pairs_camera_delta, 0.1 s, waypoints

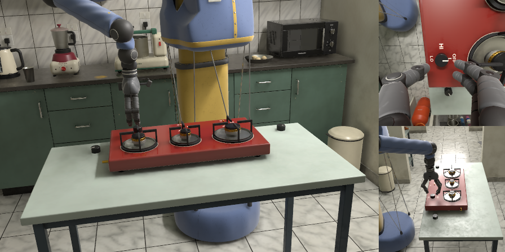R -229 -34 1600, 4 94 35, 8 34 -94, 55, tips 0 -40 177, 15 38 178, -15 38 178. Base. Camera 632, -5 -94 -34

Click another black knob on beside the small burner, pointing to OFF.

position x=-30 y=+5 z=-9 rotation rx=-0.1 ry=-0.4 rz=-0.1 grip=+1 thumb thumb_x=+0 thumb_y=-1 thumb_z=+0 index index_x=+0 index_y=+1 index_z=+0 middle middle_x=+0 middle_y=+1 middle_z=+0 | base forward=+0 left=+0 turn_left=+0.0
